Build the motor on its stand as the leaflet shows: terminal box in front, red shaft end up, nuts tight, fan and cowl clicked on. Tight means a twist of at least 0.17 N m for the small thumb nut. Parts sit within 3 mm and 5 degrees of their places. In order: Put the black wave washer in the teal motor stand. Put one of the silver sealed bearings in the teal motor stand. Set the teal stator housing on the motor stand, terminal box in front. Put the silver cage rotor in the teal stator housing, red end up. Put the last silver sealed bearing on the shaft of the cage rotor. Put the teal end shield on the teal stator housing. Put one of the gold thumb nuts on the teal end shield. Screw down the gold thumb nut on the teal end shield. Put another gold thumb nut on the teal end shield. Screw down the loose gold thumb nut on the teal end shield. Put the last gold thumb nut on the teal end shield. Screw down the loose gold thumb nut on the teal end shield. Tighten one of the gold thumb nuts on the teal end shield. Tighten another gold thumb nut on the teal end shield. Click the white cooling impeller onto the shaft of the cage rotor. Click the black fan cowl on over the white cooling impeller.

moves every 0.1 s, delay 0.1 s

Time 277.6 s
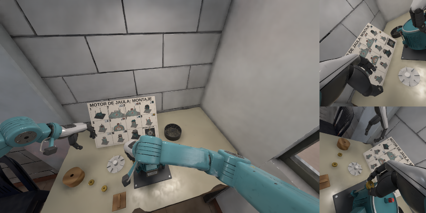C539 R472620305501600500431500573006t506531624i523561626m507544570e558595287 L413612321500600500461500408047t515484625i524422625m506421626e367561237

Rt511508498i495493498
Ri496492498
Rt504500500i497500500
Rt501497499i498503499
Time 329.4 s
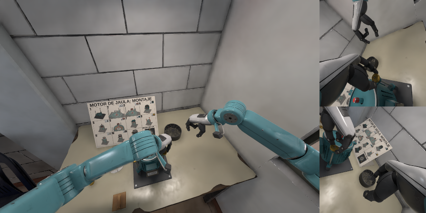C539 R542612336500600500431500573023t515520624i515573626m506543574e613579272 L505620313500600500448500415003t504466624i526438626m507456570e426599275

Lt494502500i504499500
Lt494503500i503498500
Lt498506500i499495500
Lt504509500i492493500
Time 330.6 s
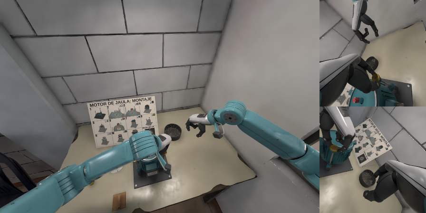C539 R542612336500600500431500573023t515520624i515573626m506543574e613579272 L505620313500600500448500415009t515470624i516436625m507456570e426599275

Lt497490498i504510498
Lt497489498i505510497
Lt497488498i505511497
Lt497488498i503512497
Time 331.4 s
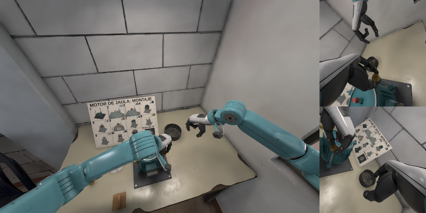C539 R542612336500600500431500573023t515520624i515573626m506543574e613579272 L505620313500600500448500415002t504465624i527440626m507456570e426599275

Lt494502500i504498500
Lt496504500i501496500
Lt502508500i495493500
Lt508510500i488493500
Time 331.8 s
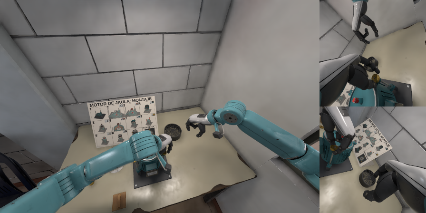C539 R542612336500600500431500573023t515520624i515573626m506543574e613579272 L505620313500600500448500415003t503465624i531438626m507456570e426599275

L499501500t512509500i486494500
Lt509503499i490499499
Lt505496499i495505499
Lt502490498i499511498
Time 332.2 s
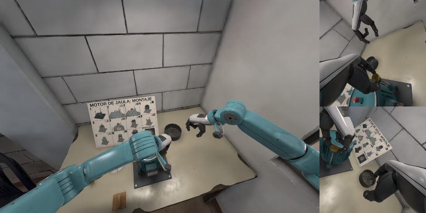C539 R542612336500600500431500573023t515520624i515573626m506543574e613579272 L505620313500600500448500415015t514474624i517431626m507456570e426599275

Lt501488498i501512498
Lt499491498
Lt498491498i503510498
L500500500t497491498i504510498
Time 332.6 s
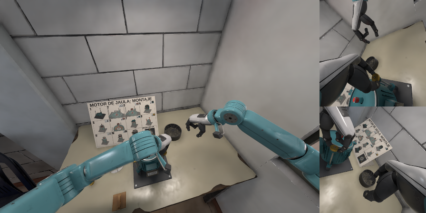C539 R542612336500600500431500573023t515520624i515573626m506543574e613579272 L505620313500600500448500415009t514470624i515435625m507456570e426599275

Lt497490498i505511497
Lt497489498i505511497
Lt497488498i504512497
Lt498488498i503512497
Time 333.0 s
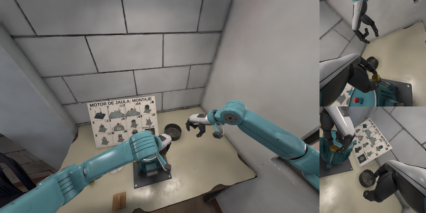C539 R542612336500600500431500573023t515520624i515573626m506543574e613579272 L505620313500600500448500415007t508468624i522436626m507456570e426599275

Lt499488498i501513497
hold
Lt496500500i503501500
Lt494502500i504499500
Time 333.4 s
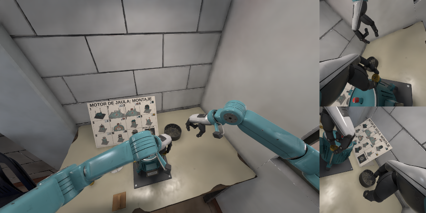C539 R542612336500600500431500573023t515520624i515573626m506543574e613579272 L505620313500600500448500415002t504465624i528440626m507456570e426599275

Lt495503500i503497500
Lt499507500i498495500
Lt505509500i491493500
Lt511510500i487493500
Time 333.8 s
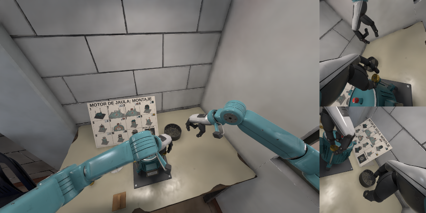C539 R542612336500600500431500573023t515520624i515573626m506543574e613579272 L505620313500600500448500415005t503467624i529436626m507456570e426599275

Lt511506500i488497500
Lt507499499i493503499
Lt503492498i498509498
Lt501488498i500512498
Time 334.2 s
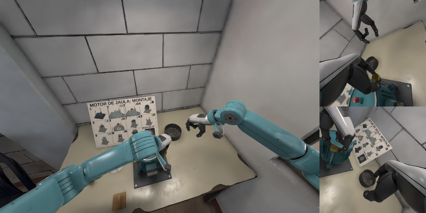C539 R542612336500600500431500573023t515520624i515573626m506543574e613579272 L504620313500600500448500415013t515473624i515433625m507456570e426599275

Lt499490498i502511498
Lt498491498
Lt497491498i503510497
Lt497490498i504511497
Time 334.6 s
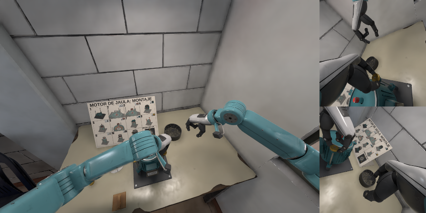C539 R542612336500600500431500573023t515520624i515573626m506543574e613579272 L505620313500600500448500415009t513470624i516435626m507456570e426599275

Lt497489498i505511497
Lt497489498i505512497
Lt498488498i504513497
Lt499488498i502513497
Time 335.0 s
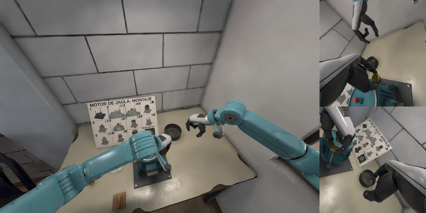C539 R542612336500600500431500573023t515520624i515573626m506543574e613579272 L505620313500600500448500414006t507467624i523437626m507456570e426599275

Lt500488499i500512497
Lt496499501i502502500
Lt495502500i504499500
Lt494503499
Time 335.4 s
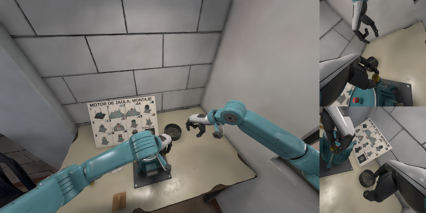C539 R542612336500600500431500573023t515520624i515573626m506543574e613579272 L505620313500600500448500414002t503464625i528440626m507456570e426599275

Lt497506499i500496499
Lt503509500i494493500
Lt509510500i488492500
Lt512509500i487495500
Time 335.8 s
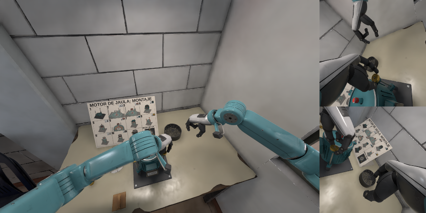C539 R542612336500600500431500573023t515520624i515573626m506543574e613579272 L505620313500600500448500415009t505469624i527434625m507456570e426599275

Lt509501499i491501499
Lt504494499i496507499
Lt502489498i500511498
Lt499489498i501511498
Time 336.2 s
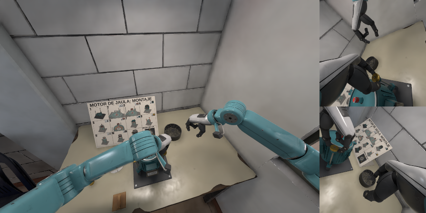C539 R542612336500600500431500573023t515520624i515573626m506543574e613579272 L504620313500600500448500415011t515471623i515434625m507456570e426599275

Lt498491498
Lt498491498i503510498
Lt497491498i504511498
Lt496490498i504511497
Lt496489498i504512497
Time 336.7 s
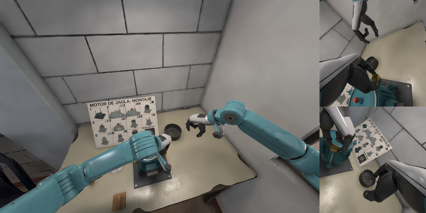C539 R542612336500600500431500573023t515520624i515573626m506543574e613579272 L505620313500600500448500415009t513470624i518435626m507456570e426599275

Lt497488498i504512497
Lt497487498i503513497
Li501513497
Lt496498500i503504500
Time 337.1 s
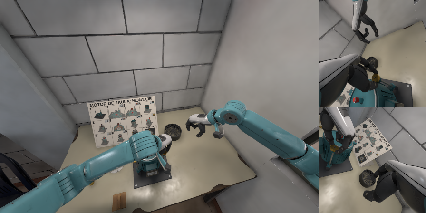C539 R542612336500600500431500573023t515520624i515573626m506543574e613579272 L505620313500600500448500415005t505466624i525438626m507456570e426599275

Lt495500500i503501499
Lt494502500i504499499
Lt496503500i502497500
Lt500507499i496494500
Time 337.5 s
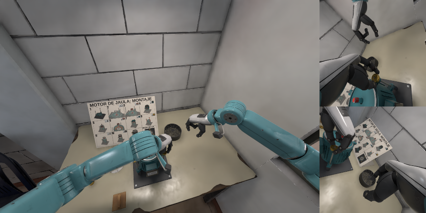C539 R542612336500600500431500573023t515520624i515573626m506543574e613579272 L505620313500600500448500415002t503465624i530440625m507456570e426599275

Lt507509499i490493500
Lt511509500i486494500
Lt510504500i489498500
Lt506497499i494504499
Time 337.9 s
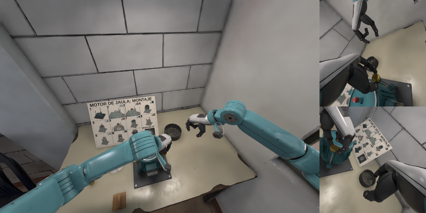C539 R542612336500600500431500573023t515520624i515573626m506543574e613579272 L504620313499600500448500414014t509473624i521432625m507456570e426599275

Lt503491498i499510498
Lt502489498i501512498
Lt499491498
Lt498491498i502510498
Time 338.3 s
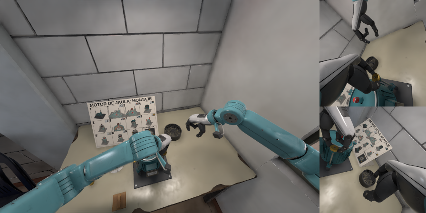C539 R542612336500600500431500573023t515520624i515573626m506543574e613579272 L504620313500600500448500415009t515470623i515435625m507456570e426599275

Lt497491498i504510497
Lt497490498i505510497
Lt496489498i505511497
Lt497488498i504512497
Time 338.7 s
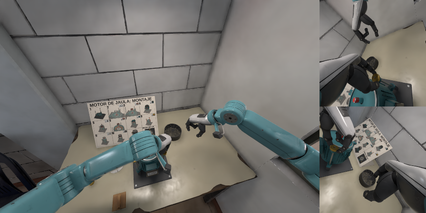C539 R542612336500600500431500573023t515520624i515573626m506543574e613579272 L505620313500600500448500415008t510469623i520436625m507456570e426599275

Lt498488498i503512497
Lt499488499i502512498
Li500512497
Lt496499500i502502500
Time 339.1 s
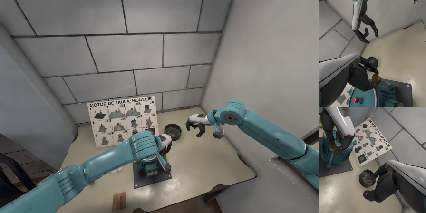C539 R542612336500600500431500573023t515520624i515573626m506543574e613579272 L505620313500600500448500415002t504465624i527440626m507456570e426599275

Lt494502500i504499500
Lt494503500i503498500
Lt498506500i499495500
Lt504509499i492493499
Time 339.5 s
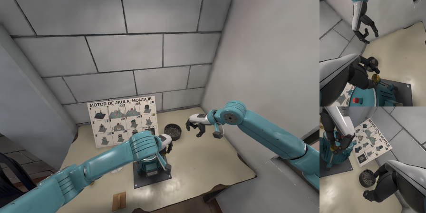C539 R542612336500600500431500573023t515520624i515573626m506543574e613579272 L505620313500600500448500415002t503465624i531439626m507456570e426599275

Lt510510499i487493499
L499501500t511509500i487495500
Lt508501500i492501500
Lt504493499i497508499
